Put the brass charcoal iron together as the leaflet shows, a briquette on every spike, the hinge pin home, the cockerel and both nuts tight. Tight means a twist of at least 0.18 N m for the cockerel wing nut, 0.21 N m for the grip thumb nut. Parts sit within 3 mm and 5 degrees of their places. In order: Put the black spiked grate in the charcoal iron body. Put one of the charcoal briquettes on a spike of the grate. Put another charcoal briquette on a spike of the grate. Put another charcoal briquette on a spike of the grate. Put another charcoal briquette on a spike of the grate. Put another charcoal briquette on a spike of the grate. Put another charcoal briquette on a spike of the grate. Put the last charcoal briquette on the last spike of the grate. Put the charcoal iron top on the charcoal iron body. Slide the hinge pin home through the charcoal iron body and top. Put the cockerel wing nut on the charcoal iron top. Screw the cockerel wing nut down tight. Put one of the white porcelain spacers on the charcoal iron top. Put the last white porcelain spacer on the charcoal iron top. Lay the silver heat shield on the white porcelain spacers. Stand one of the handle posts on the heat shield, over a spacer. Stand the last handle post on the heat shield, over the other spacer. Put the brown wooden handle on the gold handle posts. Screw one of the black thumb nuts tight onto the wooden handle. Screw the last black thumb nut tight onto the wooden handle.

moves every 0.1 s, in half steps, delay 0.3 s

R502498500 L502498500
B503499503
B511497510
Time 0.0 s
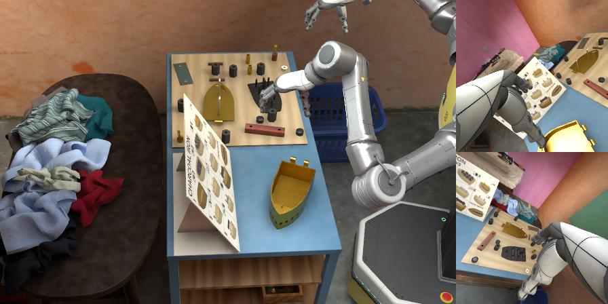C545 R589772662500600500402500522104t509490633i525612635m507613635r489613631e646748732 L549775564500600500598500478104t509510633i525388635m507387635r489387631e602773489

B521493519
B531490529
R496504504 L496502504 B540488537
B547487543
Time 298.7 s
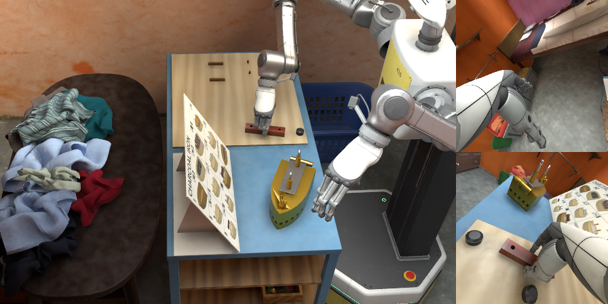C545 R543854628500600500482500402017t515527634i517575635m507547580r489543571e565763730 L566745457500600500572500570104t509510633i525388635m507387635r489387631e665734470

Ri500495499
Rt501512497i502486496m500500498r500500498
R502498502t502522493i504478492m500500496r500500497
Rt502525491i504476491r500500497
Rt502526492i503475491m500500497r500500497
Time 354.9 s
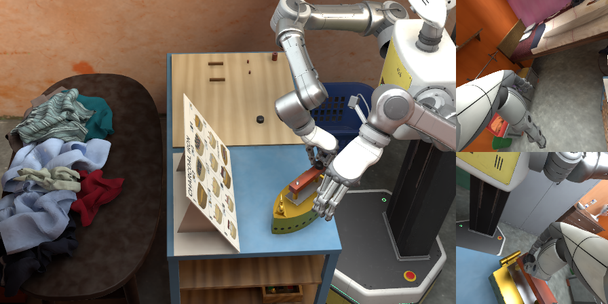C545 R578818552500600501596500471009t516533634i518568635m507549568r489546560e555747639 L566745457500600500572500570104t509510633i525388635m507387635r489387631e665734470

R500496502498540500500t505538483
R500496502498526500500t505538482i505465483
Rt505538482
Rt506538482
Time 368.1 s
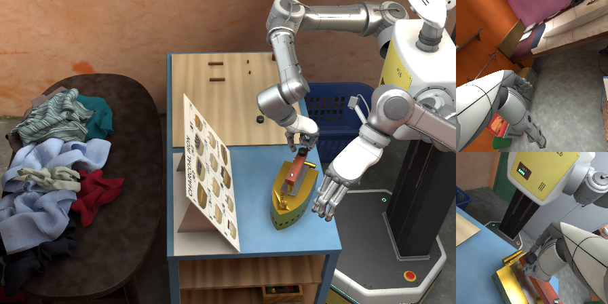C545 R564817567499600500599501512017t515529633i517577635m507548569r489545562e552752644 L566745457500600500572500570104t509510633i525388635m507387635r489387631e665734470

R506498499i500497501m500501504
R506498499r500499502
R506498499
R506498501
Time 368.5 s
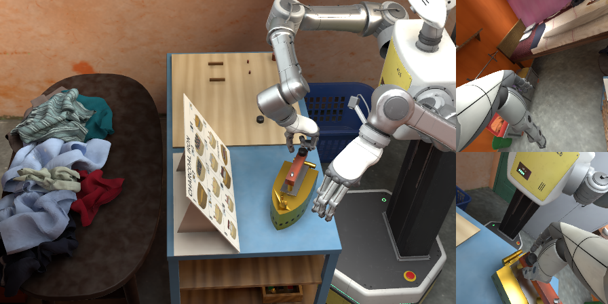C545 R565817567499600500599501512023t514524634i516580635m507547578r489544570e552752644 L566745457500600500572500570104t509510633i525388635m507387635r489387631e665734470

R504496501
R504482503
R501468504
R497468514
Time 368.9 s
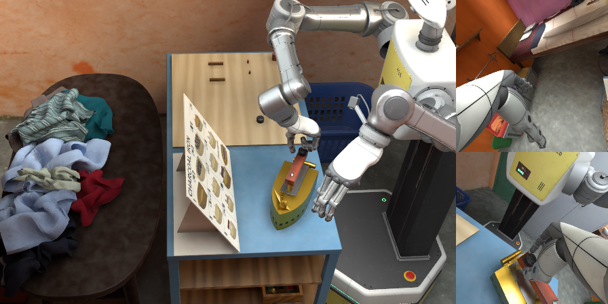C545 R565817567499600500599501512022t514524634i516578636m507547580r489543571e552752644 L566745457500600500572500570104t509510633i525388635m507387635r489387631e665734470

R493478525e499484516
R488488542
R485494558500498500500
R478498573
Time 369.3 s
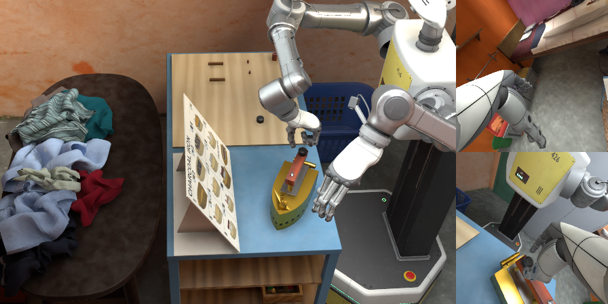C545 R565812568499600500599501512022t514524634i516578636m507547580r489543571e552749645 L566745457500600500572500570104t509510633i525388635m507387635r489387631e665734470

R474500582e489498569
R473500588502498500500e492496572
R474498591e494496570
R472498590502498498500e498500575
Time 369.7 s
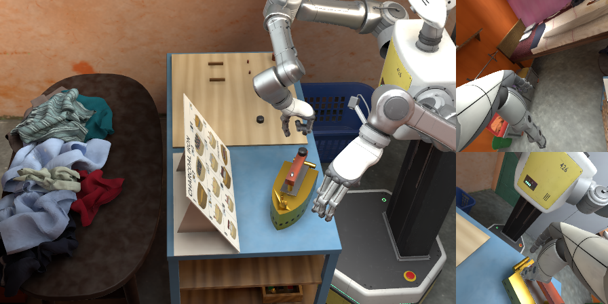C545 R561811581499600499599501513022t514524634i516578636m507547580r489543571e550748656 L566745457500600500572500570104t509510633i525388635m507387635r489387631e665734470

R473498588500498498500e500502573
R473506588e501506567
R472514590502498500500e503510568
R472528590502498500500e504518564
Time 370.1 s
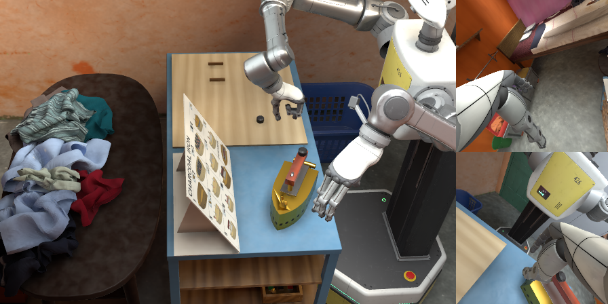C545 R554811599499600500599501514022t514524634i516578636m507547580r489543571e549747672 L566745457500600500572500570104t509510633i525388635m507387635r489387631e665734470

R473540588502498500500e504526562
R473554588502498500500e505532558
R471564588e507538558
R473572584500498500500e506546552
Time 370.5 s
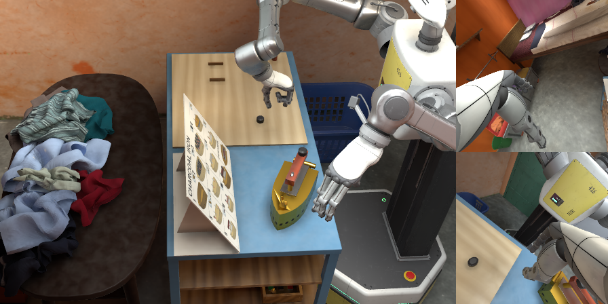C545 R548816617499600500599501515022t514524634i516578636m507547580r489543571e550748688 L566745457500600500572500570104t509510633i525388635m507387635r489387631e665733470

R477572575e507544546
R482572560e504538529
R487570544502498502500
R495560527
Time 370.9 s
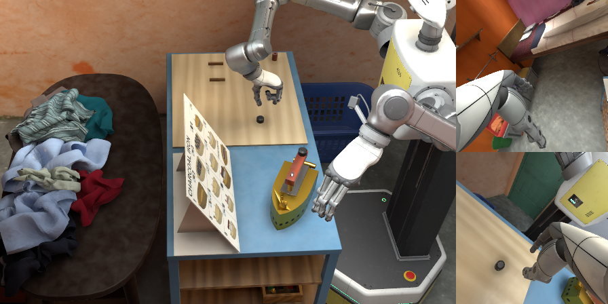C545 R542830635500600500599500516022t514524634i516578636m507547580r489543571e551756702 L566745457500600500572500570104t509510633i525388635m507387635r489387631e665734470

R497548516
R501532506
R502518502
R502508500
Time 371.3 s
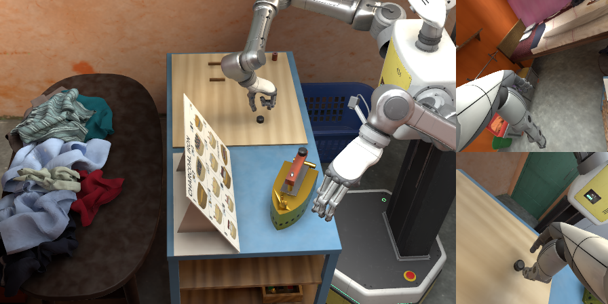C545 R540844643500600500598500517022t514524634i516578636m507547580r489543571e552764707 L566745457500600500572500570104t509510633i525388635m507387635r489387631e665734470

hold
hold
hold
R502512502
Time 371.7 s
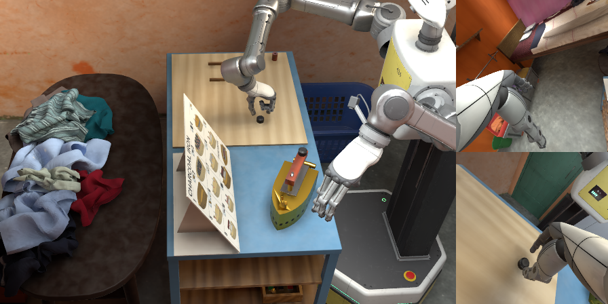C545 R539848643499600500598501517022t514524634i516578636m507547580r489543571e552767707 L566745457500600500572500570104t509510633i525388635m507387635r489387631e665734470

R502528502498500500500
R502536500498500498500
R502532500
R502520502e498510491
R502506502
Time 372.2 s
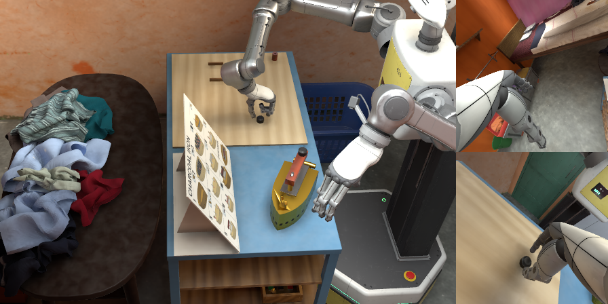C545 R539852643500600500598500517022t514524634i516578636m507547580r489543571e552769706 L566745457500600500572500570104t509510633i525388635m507387635r489387631e665734470

hold
Ri500500499
hold
hold
